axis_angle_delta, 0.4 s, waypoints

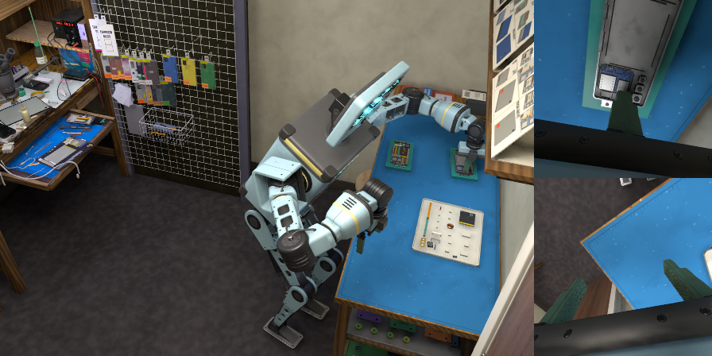R 389 -212 1057, 0 0 -100, 0 100 0, 110. L 455 562 893, 0 0 -100, 91 42 0, 0. Base. Camera 850 -1358 2329, -47 60 -65, 79 61 0

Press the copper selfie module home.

right position: 0.0 0.0 0.0
left position: -0.1 0.1 -0.4; gripper: 0.0
base: 0.0 0.0 0.0
